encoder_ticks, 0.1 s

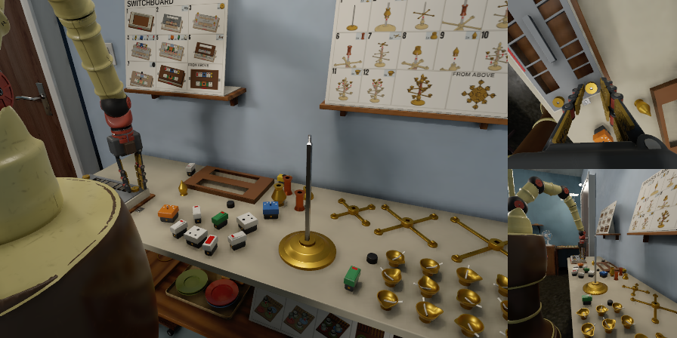R joints -21 38 39 78 1 25 144, 578 214 64, 0 0 -100, 83 -55 0, 34. Torso joints 340. Base. Camera -246 -476 593, 85 28 -45, 28 -96 -5
1806,2479,2488,2932,2055,2338,3688,34,340,0,0,2048

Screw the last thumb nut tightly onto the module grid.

1805,2478,2488,2932,2054,2339,3548,39,340,0,0,2048
